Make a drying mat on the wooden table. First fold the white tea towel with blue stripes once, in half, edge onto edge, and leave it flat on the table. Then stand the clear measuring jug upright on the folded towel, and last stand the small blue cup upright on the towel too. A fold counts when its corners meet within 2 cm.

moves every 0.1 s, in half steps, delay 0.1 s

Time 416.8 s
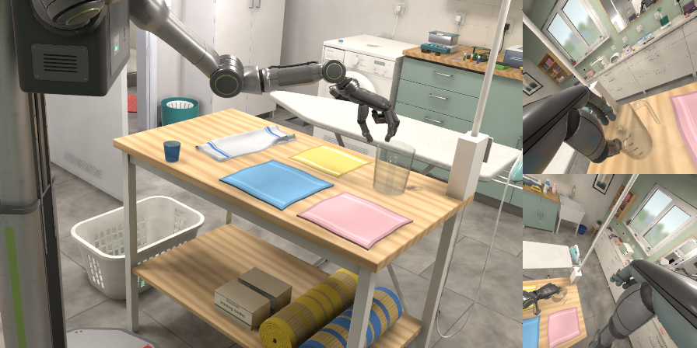C524 R562477615500600500600500507114t518487647i525624648m505625649r485625645l467623622e499486568 L604644665526596493408527526036t518471648i528418649m507417649r488452579l474454571e482607678

L500530497
L497546497
L496554499
L496550499
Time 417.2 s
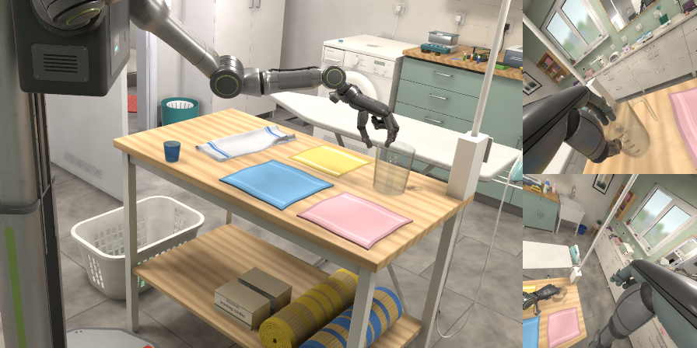C524 R563477614500600500600500507114t518487647i525624648m505625649r485625645l467623622e499486568 L604651665526596493407527526036t518471648i528418649m507417649r488452579l474454571e481608676

L496540499
L497522497
hold
hold
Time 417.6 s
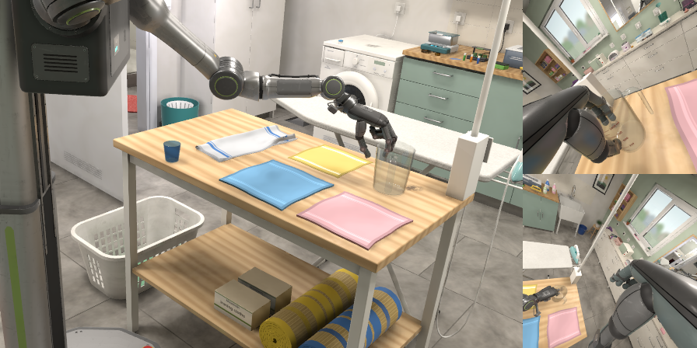C524 R563477615500600500600500507114t518487647i525624648m505625649r485625645l467623622e499486568 L604657665526596493407527526036t518471648i528418649m507417649r488452579l474454571e481608675

hold
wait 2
L495494496
hold
L495494496
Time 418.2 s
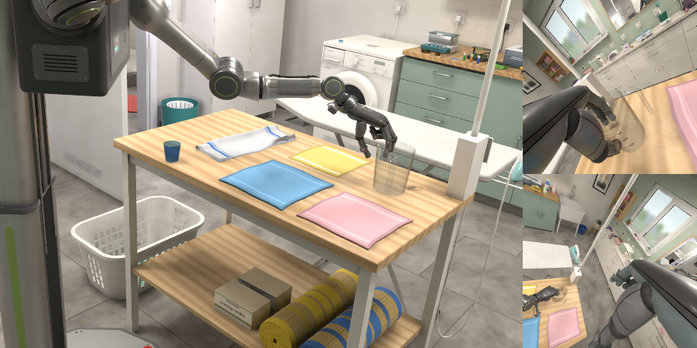C524 R563477615500600500600500507114t518487647i525624648m505625649r485625645l467623622e499486568 L604657665526596493407527526036t518471648i528418649m507417649r488452579l474454571e481608675

hold
hold
hold
Lt500497500i500503500m500502500
Lt500495500i500505500m500504500
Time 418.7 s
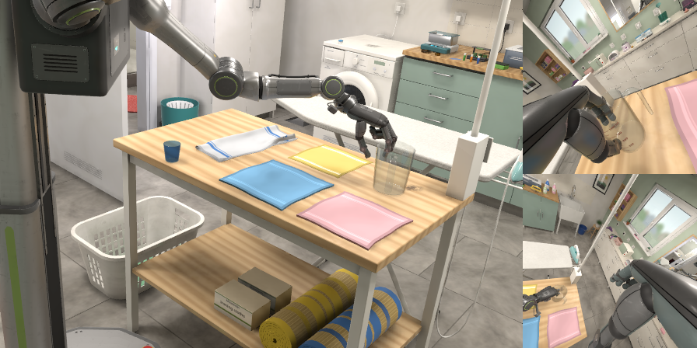C524 R563477615500600500600500507114t518487647i525624648m505625649r485625645l467623622e499486568 L604656665526596493407527526035t518471648i528418649m507417649r488452579l474454571e481608675

hold
Lt500496500i500505500m500504500
Lt500496500i500505500m500504500
Lt500496500i500505500m500504500
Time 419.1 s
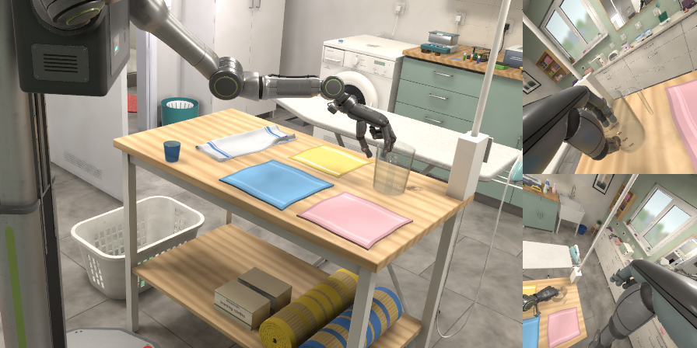C524 R563477615500600500600500507114t518487647i525624648m505625649r485625645l467623622e499486568 L604656665526596493407527526023t518465648i528425649m507423649r488452579l474454571e481608675

Lt500496500i500505500m500504500
Lt500496500i500505500m500504500
Lt500496500i500505500m500504500
Lt499496500i500505500m500504500
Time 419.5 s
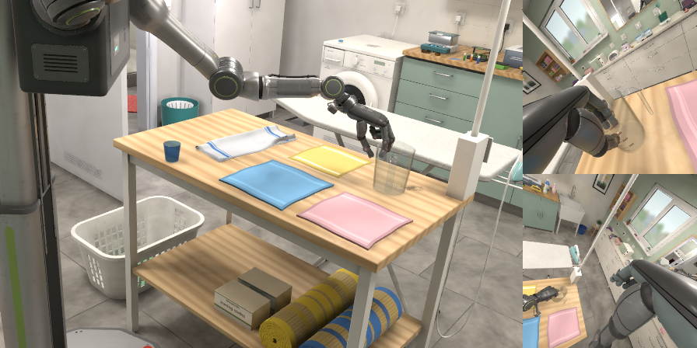C524 R563477615500600500600500507114t518487647i525624648m505625649r485625645l467623622e499486568 L604656665526596493407527526013t518460648i528431649m507428649r488452579l474454571e481608675

Lt499496500i500505500m500504500
Lt500496500i500506500m500504500
Lt500496500i500501499m500504500
Lt500495500i500500499m500504500
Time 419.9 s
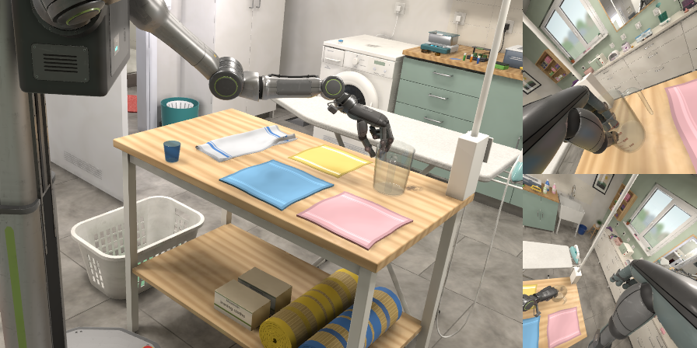C524 R563477615500600500600500507114t518487647i525624648m505625649r485625645l467623622e499486568 L604656665526596493407527526004t518456648i529435650m507433649r488452579l474454571e481608675

Lt500500499m500504500
Lt500498499i500501500m501500500
Lt502484494i498508497m500506496r500500498l501500498
Lt504470488i497515494m499512493r500500496l501500497
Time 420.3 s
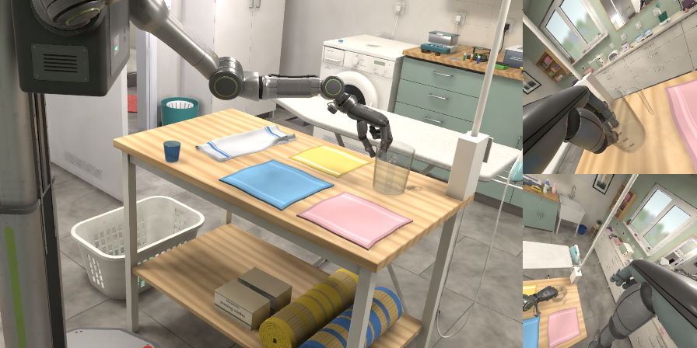C524 R563477615500600500600500507114t518487647i525624648m505625649r485625645l467623622e499486568 L604657665526596493407527526002t518454648i528435649m508435649r488452579l474454571e481608675

Lt505462481i495519491m498517490
Lr500500496l501499497
Lt505464482r500500497l501499497
Li499520491r500500497l501499497
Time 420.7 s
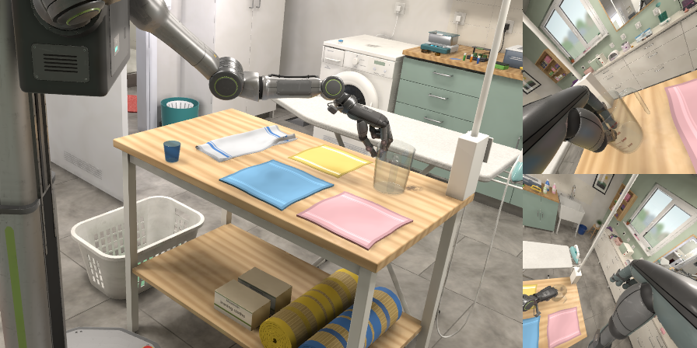C524 R563477615500600500600500507114t518487647i525624648m505625649r485625645l467623622e499486568 L604657665526596493407527526000t516452647i524435649m502436648r488452574l475453566e481608675

Li500521491r500500497l500500497
hold
Lm505515492r500499497l500500497
hold
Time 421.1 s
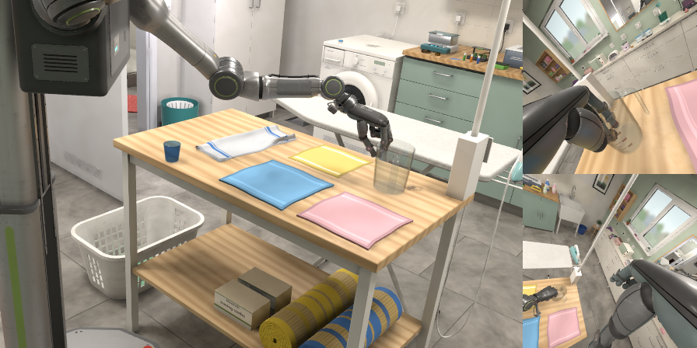C524 R563477615500600500600500507114t518487647i525624648m505625649r485625645l467623622e499486568 L604657665526596493407527526000t518453647i528435649m504436648r489452570l475452563e481608675

Lt504464482i495519491r500499497l500499498
hold
Lr499499498l500499499
hold
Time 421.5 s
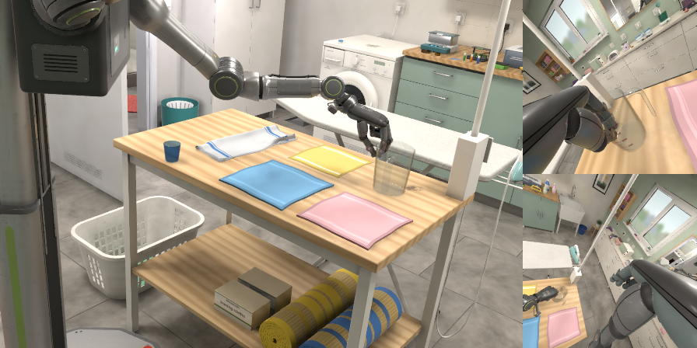C524 R563477615500600500600500507114t518487647i525624648m505625649r485625645l467623622e499486568 L604657665526596493407527526000t516452647i525437648m511436648r489451568l474452561e481608675

Lt506467485i499516493m495515492r499498499l500499499
Lt505475489i500512495m495512494r500498499l500499499
hold
Lt506475490i500512495
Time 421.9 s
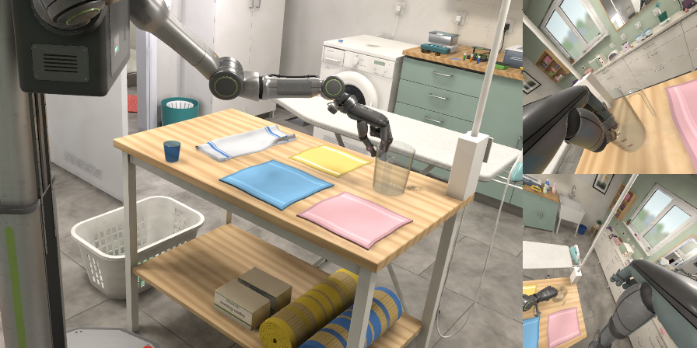C524 R563477615500600500600500507114t518487647i525624648m505625649r485625645l467623622e499486568 L604657665526596493407527526000t515452647i526437649m507435649r488449566l474450560e481608675

Lm500512493
hold
hold
L496474499
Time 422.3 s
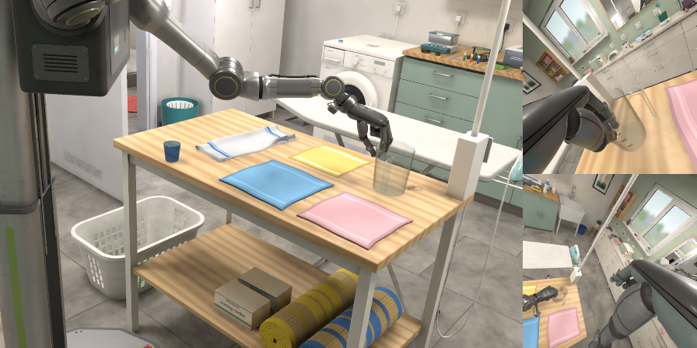C524 R563477615500600500600500507114t518487647i525624648m505625649r485625645l467623622e499486568 L604657665526596493407527526000t516452647i528437649m508434649r488449566l474450560e481608675

L496452499
L486428504498498499500
L473420513498494499500t507475489i498511495m498514492l500500501
L443438532500488500500t508471487i497513494m498516491
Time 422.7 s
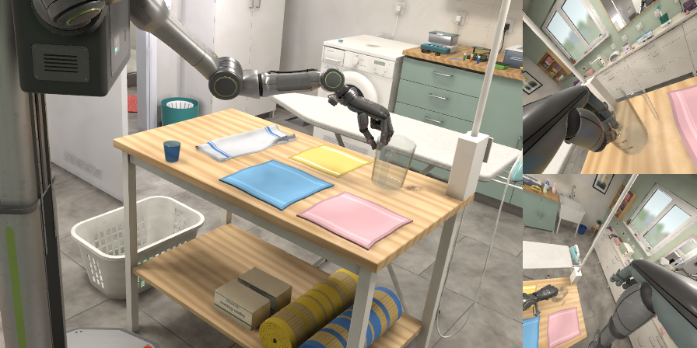C524 R563477614500600500600500507114t518487647i525624648m505625649r485625645l467623622e499486568 L602647666527596493407528525000t515452647i528437649m508434649r488449566l474450560e479610678

L416462551500480500500t508468484i497515493m499517490
L397484564500476500500t509465482i496517492m499519489
L390492569500476500500l501500500
L387496569500476500500m494521488
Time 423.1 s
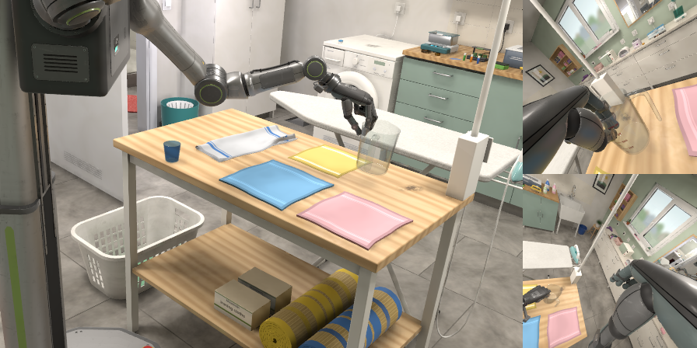C524 R563477615500600500600500507114t518487647i525624648m505625649r485625645l467623622e499486568 L586642676528596497405528513000t517451647i528437649m512434648r488449566l474450561e465619686

L389498570500474500500t508466483
L390498569499474502500
L390498569499474502500
L389498570499474502500
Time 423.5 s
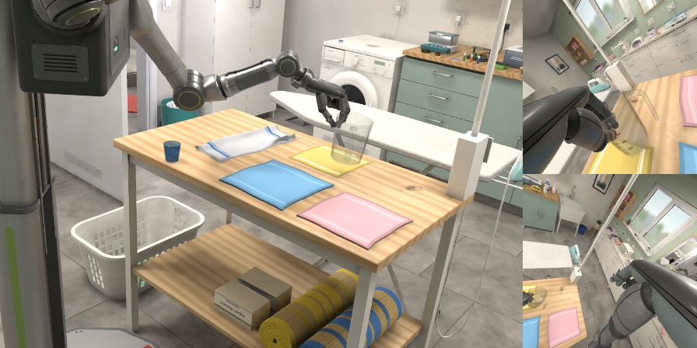C524 R563477615500600500600500507114t518487647i525624648m505625649r485625645l467623622e499486568 L567642689528596501404528497000t516451647i528436649m508434649r488449566l474450560e447626696

L387498569500474500500
L389498570502474501500
L389498570502474501500
L389498570502474501500
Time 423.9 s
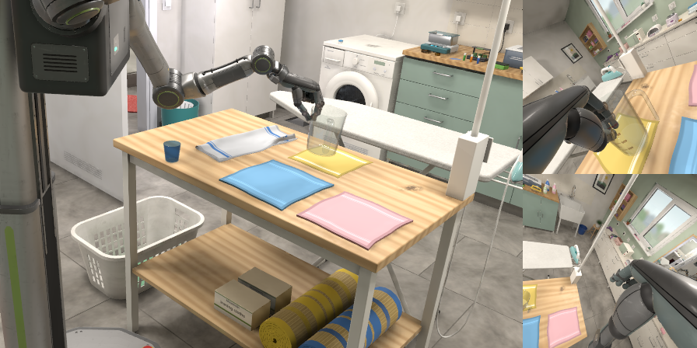C524 R563477615500600500600500507114t518487647i525624648m505625649r485625645l467623622e499486568 L548642702527596505406528482000t516451647i528436649m508434649r488449566l474450560e429628706

L389496570500476500500t510466483
L389496570500476500500
L389498570500474500500
L389498570502474501500
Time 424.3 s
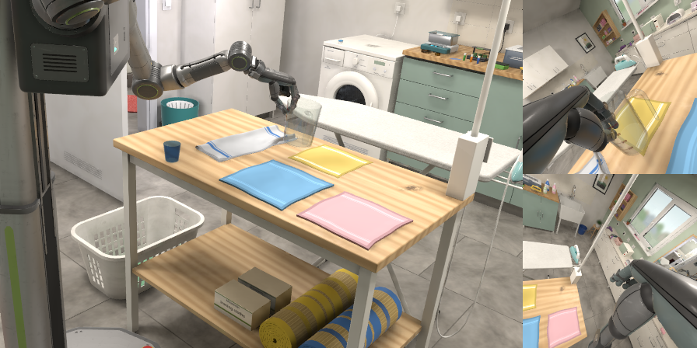C524 R563477615500600500600500507114t518487647i525624648m505625649r485625645l467623622e499486568 L531642713527596508409528470000t516451647i528436649m508434649r488449566l474450560e415625715

L389498570502474501500
L390496572502474501500
L392498570500474500500
L400506564500476500500t511466483
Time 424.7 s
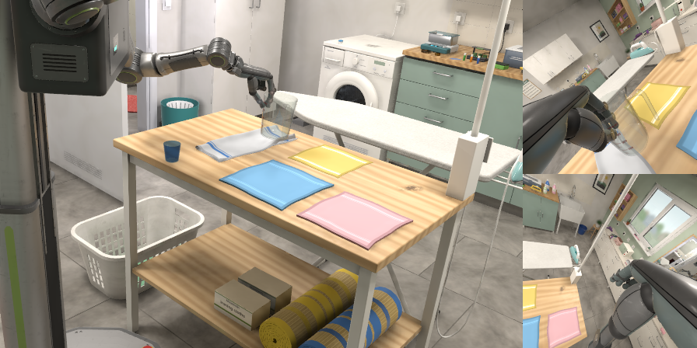C524 R563477615500600500600500507114t518487647i525624648m505625649r485625645l467623622e499486568 L510642728525596513416528454000t516451647i528436649m508434649r488449566l474450560e391613729

L412518556502478501500
L440532536
L470540516
L490532502500498500500
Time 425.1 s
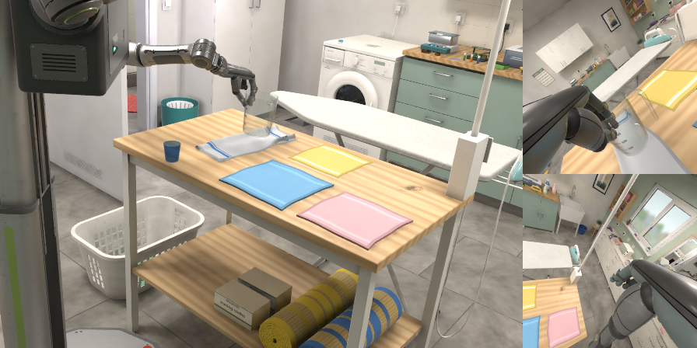C524 R562477615500600500600500507114t518487647i525624648m505625649r485625645l467623622e499486568 L498646735523596515420528446000t516451647i528436649m508434649r488449566l474450560e381607733

hold
hold
hold
hold
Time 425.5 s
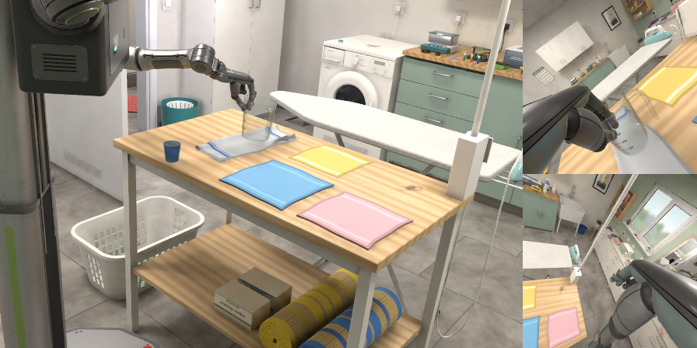C524 R563477614500600500600500507114t518487647i525624648m505625649r485625645l467623622e499486568 L498649736523596515420527446000t516451647i528436649m508434649r488449566l474450560e379610730

hold
L496508502
L496518505t512466483m498521487
L495524503
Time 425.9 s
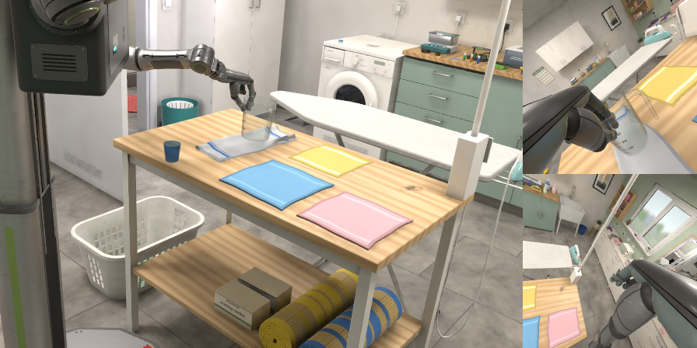C524 R563477615500600500600500507114t518487647i525624648m505625649r485625645l467623622e499486568 L498651736523596515420527446000t516451647i528436649m508434649r488449566l474450560e379611729

L496522502
L497518500
L498514499
L497508497
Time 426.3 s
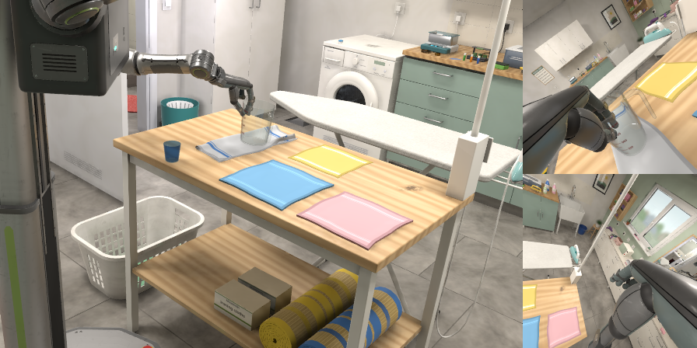C524 R563477615500600500600500507114t518487647i525624648m505625649r485625645l467623622e499486568 L497655737523596515420527446000t517451647i528436649m506434648r488449566l474450560e378612728

hold
Li496518492m499519489
L498498499
Lm498520488
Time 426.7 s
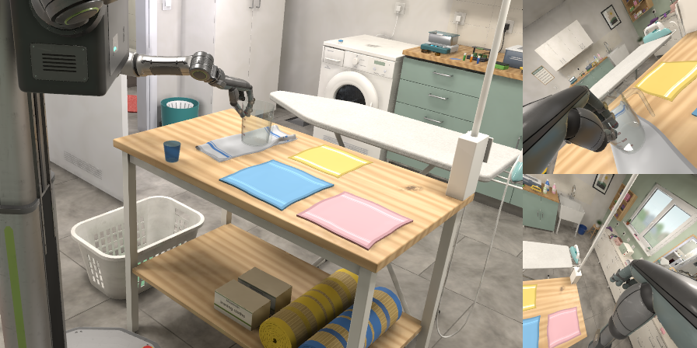C524 R563477614500600500600500507114t518487647i525624648m505625649r485625645l467623622e499486568 L497656737523596515420527446000t518451647i526435649m511435648r488449566l474450560e378613726

Li498519491m495522486
hold
Lm498519488
L500496497t507465483i494516493
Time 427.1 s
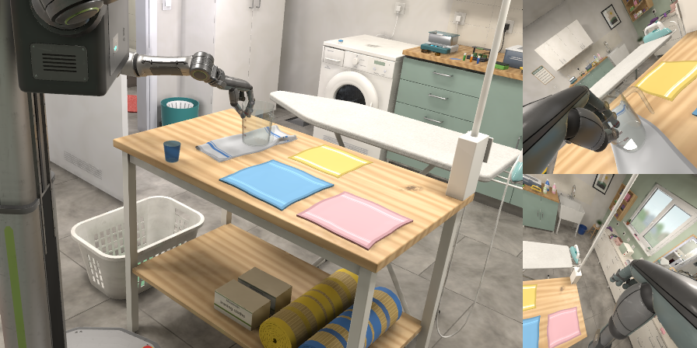C524 R563477615500600500600500507114t518487647i525624648m505625649r485625645l467623622e499486568 L497656737523596515420527446000t521452647i532436649m507435648r488449566l474450560e378613726

hold
hold
Lt506466483i494518492m499518490
hold
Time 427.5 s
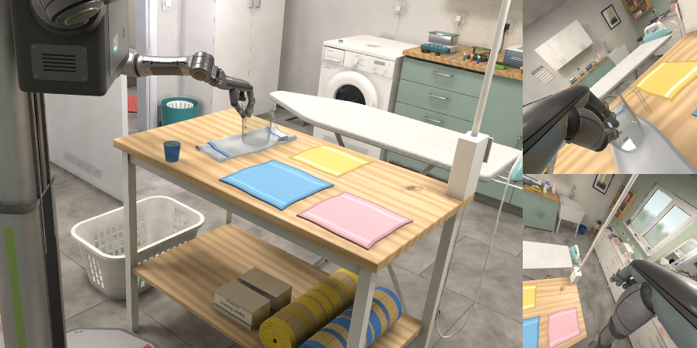C524 R563477615500600500600500507114t518487647i525624648m505625649r485625645l467623622e499486568 L498656737523596515420527446000t521452647i528435649m507436648r488449566l474450560e378614726

Li495520491m498518489
Lt504466483m496518488
hold
L497498497t502477490i499515493m497512493
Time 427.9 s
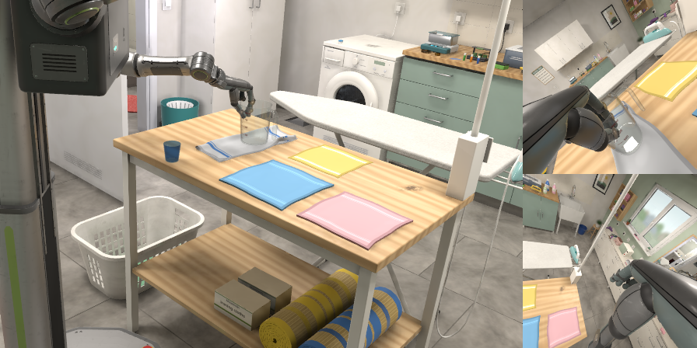C524 R563477615500600500600500507114t518487647i525624648m505625649r485625645l467623622e499486568 L498656737523596515420527446000t522452647i525434649m509438647r488449566l474450560e378614726

Lt501495498i501504499m500502499
Lt501500500i501500500m501499500
Lt500501500i500499500m501499500
Lm501499500
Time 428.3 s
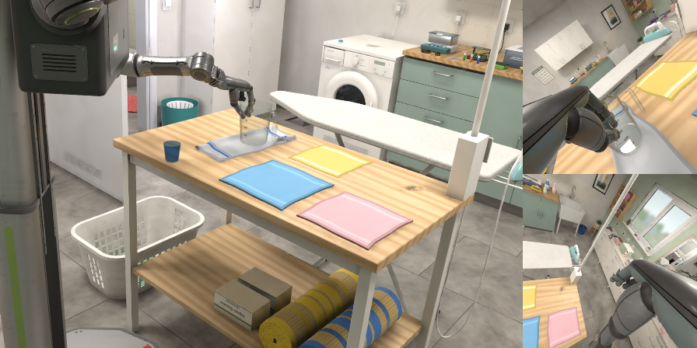C524 R563477615500600500600500507114t518487647i525624648m505625649r485625645l467623622e499486568 L498656737523596515420528446003t522454648i526432650m510436647r488449566l474450560e378614726

Lt500500499i499499500
Lt500503500i499497500m501497500
Lt498508500i500492499m500493500r500502504l500502504
Lt497512500i501489499m500489501
Lt497512500i502489500m499488501r500503505l501502507
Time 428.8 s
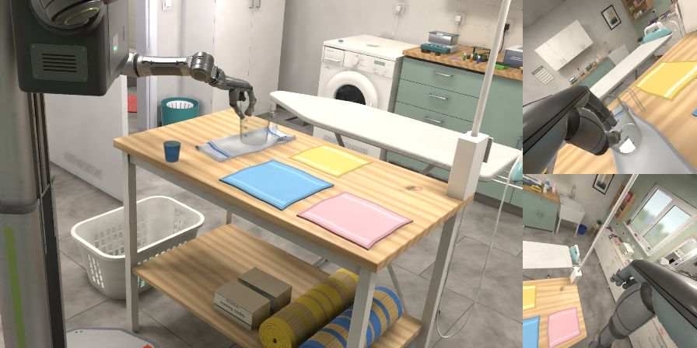C524 R563477615500600500600500507114t518487647i525624648m505625649r485625645l467623622e499486568 L498656737523596515420528446017t521462648i526426649m510428648r488451570l474452564e378614726

Lt497511500i502489500m499488501r500501506l501500504
Lt498510501i501490501m499489501l500500503
Lt499511500i501490500m499489500r500500505l500500502
Lt500511500i501489500m499489500l500500502
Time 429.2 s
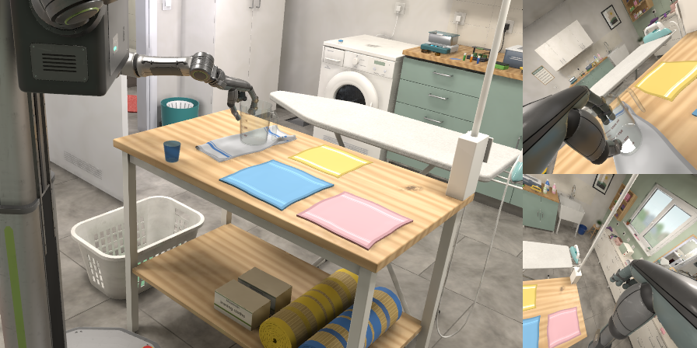C524 R563477615500600500600500507114t518487647i525624648m505625649r485625645l467623622e499486568 L498656737523596515420528446045t518475648i528412649m509413649r488452576l474452568e378614726

Lt500511500i500489500m499489500
Lt500511500i500489500m499489500r500500501l501501501
Lt500511500i500490500m500489500
Lt500510500i500492500m500491500l501501501
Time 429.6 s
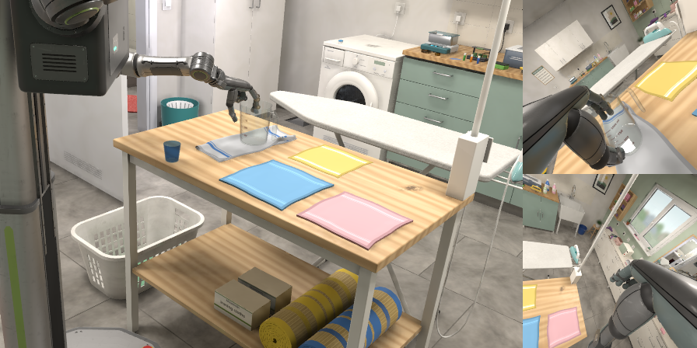C524 R563477615500600500600500507114t518487647i525624648m505625649r485625645l467623622e499486568 L498656737523596515420528446073t518489648i528398649m508399649r488452578l475453570e378614726

Lm500494500
hold
hold
hold
hold
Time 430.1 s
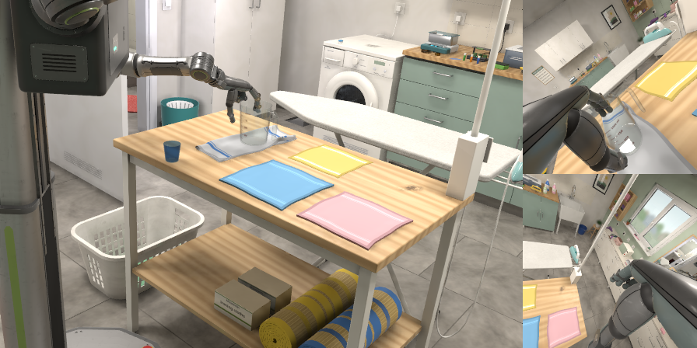C524 R563477615500600500600500507114t518487647i525624648m505625649r485625645l467623622e499486568 L498656737523596515420528446085t518496648i528393649m508393649r488452578l475454571e378614726

hold
hold
hold
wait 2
L498490499
